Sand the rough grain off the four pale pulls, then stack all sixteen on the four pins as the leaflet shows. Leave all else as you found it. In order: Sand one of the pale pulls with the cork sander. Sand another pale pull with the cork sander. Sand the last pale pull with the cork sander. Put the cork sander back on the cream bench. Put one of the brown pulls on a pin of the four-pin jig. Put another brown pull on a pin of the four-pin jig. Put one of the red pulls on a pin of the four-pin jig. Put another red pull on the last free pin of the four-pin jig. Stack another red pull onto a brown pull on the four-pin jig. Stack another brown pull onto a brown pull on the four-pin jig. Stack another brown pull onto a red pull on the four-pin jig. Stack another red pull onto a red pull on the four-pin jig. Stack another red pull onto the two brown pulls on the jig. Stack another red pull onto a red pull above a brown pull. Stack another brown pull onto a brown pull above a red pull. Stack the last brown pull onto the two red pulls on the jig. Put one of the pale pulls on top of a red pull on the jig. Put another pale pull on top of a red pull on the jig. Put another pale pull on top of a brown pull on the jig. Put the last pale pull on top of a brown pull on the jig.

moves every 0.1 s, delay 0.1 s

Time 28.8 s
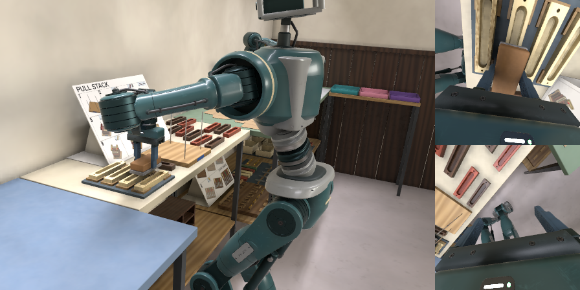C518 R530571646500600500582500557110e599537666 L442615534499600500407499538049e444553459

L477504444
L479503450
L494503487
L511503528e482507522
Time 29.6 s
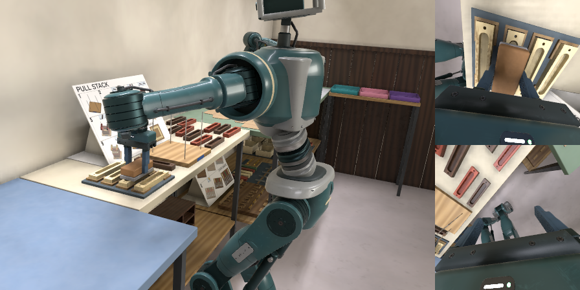C518 R530571646500600500582500557110e599537666 L440615528499600500407499538049e447551453

L507503515
L491503479
L482503457
L481503453
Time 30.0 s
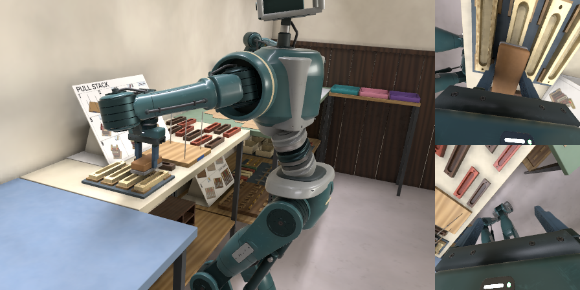C518 R530571646500600500582500557110e599537666 L443615536499600501407499538049e443553460

L481503454
L482502455
L493498469
L507494483
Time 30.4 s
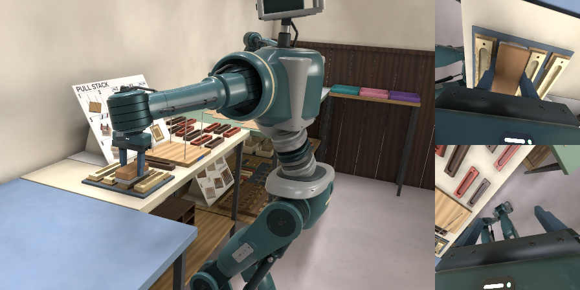C518 R530571646500600500582500557110e599537666 L435615517499600501407499538049e453549444

L522495489
L532499487
L527505488
L516507496
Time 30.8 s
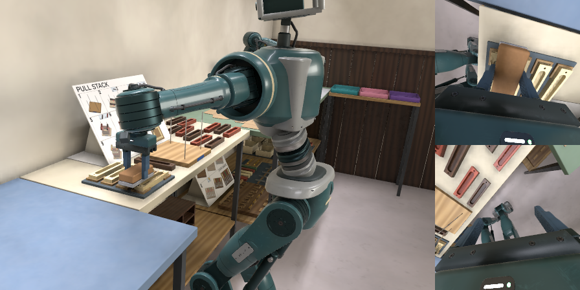C518 R530571646500600500582500557110e599537666 L443614510499600500407499538049e459546438

L511506512
L513503528
L515503536e472512531
L515503537
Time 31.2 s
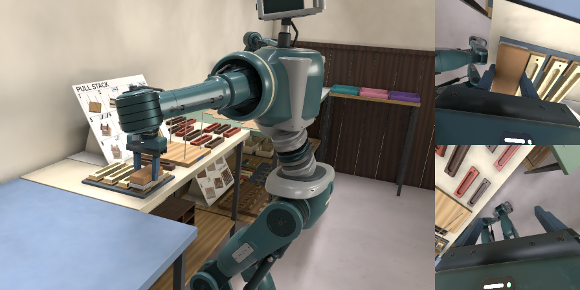C518 R530571646500600500582500557110e599537666 L449615514499600500407499538049e457548440

L515503537
L515503535
L510503523
hold
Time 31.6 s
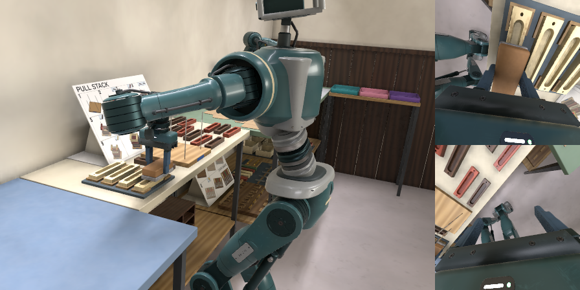C518 R530571646500600500582500557110e599537666 L455615529499600501407499538049e446553455

hold
hold
L492503482
L484503464
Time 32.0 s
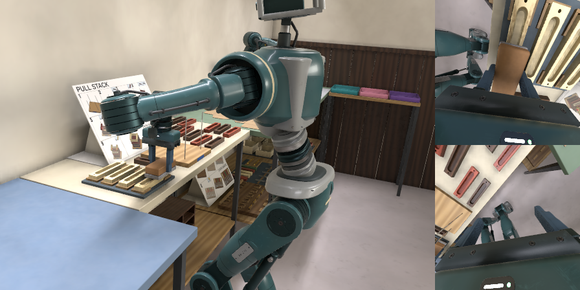C518 R530571646500600500582500557110e599537666 L456615531499600501407499538049e445554457

L481503453
L481504453
L480504453
L483504459
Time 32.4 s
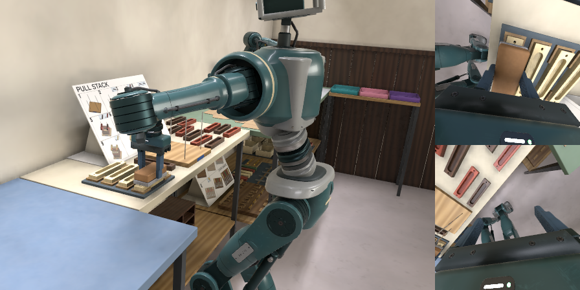C518 R530571646500600500582500557110e599537666 L450615515499600501407499538049e456548441

L497504492
L512504529
L521504552e460520541
L523504556e458519552
